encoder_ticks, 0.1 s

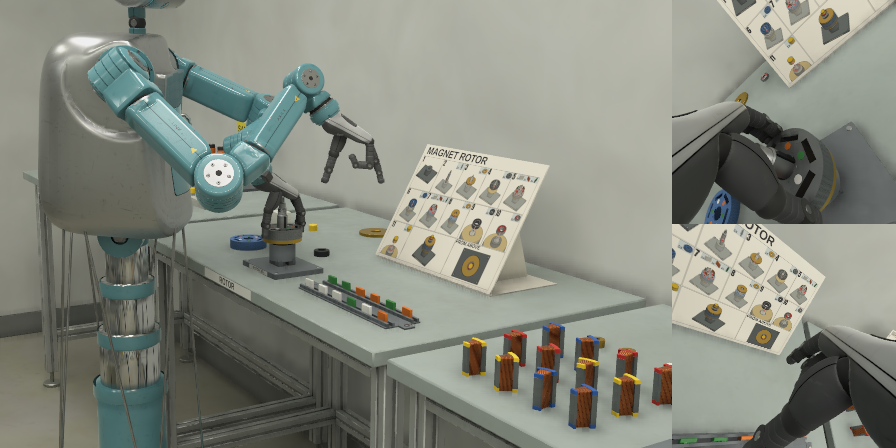R joints 45 24 -26 114 25 -106 33, 513 -198 240, 0 0 -100, 100 0 0, 70, tips 15 -12 123, 15 104 124, 6 43 74. L joints 72 -5 -101 96 47 -115 142, 360 -22 93, -2 2 -100, -75 -67 0, 85, tips 15 3 124, 22 -97 125, 4 -97 126. Torso joints 395. Base. Camera 430 -2204 551, 2 98 -20, 100 -2 1
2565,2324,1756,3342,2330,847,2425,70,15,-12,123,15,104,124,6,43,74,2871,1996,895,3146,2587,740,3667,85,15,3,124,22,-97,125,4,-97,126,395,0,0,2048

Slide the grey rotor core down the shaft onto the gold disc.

2565,2324,1756,3341,2330,847,2425,54,15,-1,124,15,88,125,6,43,75,2870,1996,896,3145,2587,741,3666,80,15,4,124,22,-98,125,4,-98,126,395,0,0,2048
